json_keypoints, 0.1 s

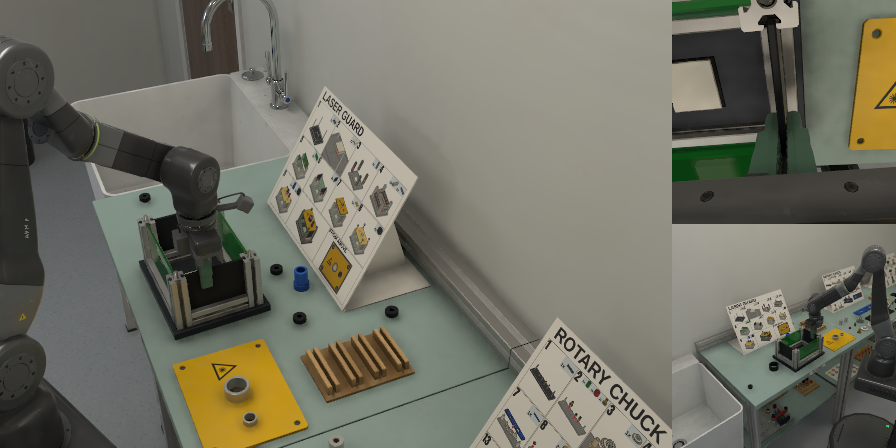R 457 0 984, 0 0 -100, -34 -94 0, 4. Base. Camera -224 -1004 1923, 59 58 -57, 69 -72 -1
{"arm": {"points": [457.8, -0.1, 1103.7, 461.6, 11.4, 983.7, 453.2, -11.6, 983.7]}, "base": [0.0, 0.0, 0.000]}

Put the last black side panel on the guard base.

{"arm": {"points": [458.8, 0.3, 1101.5, 461.7, 9.8, 981.4, 454.6, -9.4, 981.5]}}
